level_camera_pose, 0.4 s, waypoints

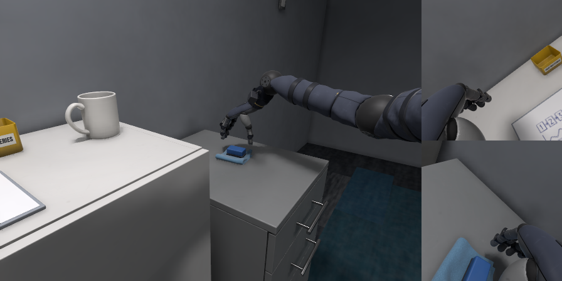R 86 318 821, 0 100 1, -86 0 52, 86, tips 15 -4 125, 21 98 125, 4 97 125, -13 98 121, -28 97 106. L -378 -58 166, 0 100 0, 79 0 -62, 96, tips 15 12 123, 21 -106 124, 4 -106 125, -13 -107 122, -28 -104 102. Camera 388, 0 37 93, 100 1 0
R522579455500600501414500552086t500500500i500500500m500500500r500500500l500500500 L405485291500600500579500438096t500500500i500500500m500500500r500500500l500500500

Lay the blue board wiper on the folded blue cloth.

R526561445500600500414500552096t500491499i500508499m501509500r500509500l500507496
